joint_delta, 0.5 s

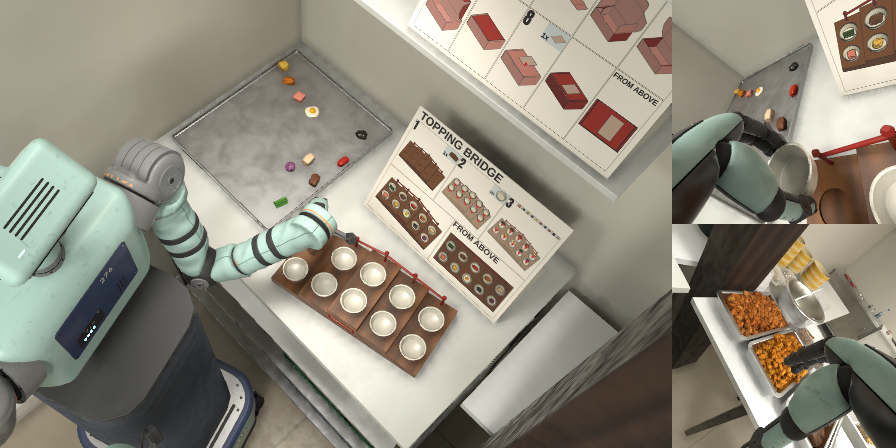R joints 82 84 -67 141 -142 92 -126, 390 -211 284, 0 0 -100, 100 0 0, 81, tips 13 -10 103, 18 89 104, 3 89 105. L joints 15 -7 28 124 16 -162 132, 288 425 101, 0 0 -100, 44 -90 0, 45, tips 12 -9 104, 18 -67 105, 4 -67 105. Torso joints 325. Base. Camera 590 -222 1448, -18 44 -88, 90 44 3

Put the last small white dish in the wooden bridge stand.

R500501501499501499499500 L425523415454566514623485t501489500i499507499m500506499
